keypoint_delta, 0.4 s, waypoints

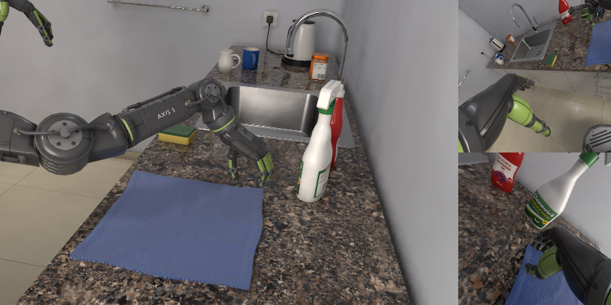R 73 463 805, 1 100 5, 99 -1 -15, 40, tips 15 19 124, 21 74 125, 4 75 125, -12 75 122, -27 77 109. L -474 219 950, 0 100 0, -82 0 -58, 96, tips 15 12 123, 21 -106 124, 4 -106 125, -13 -107 122, -28 -104 102. Camera 504, 3 45 89, 100 -6 0

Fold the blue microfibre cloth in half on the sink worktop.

R500533499496499502505499501t500500500i500500500r500501500l500500500 L499500500500499500500500500
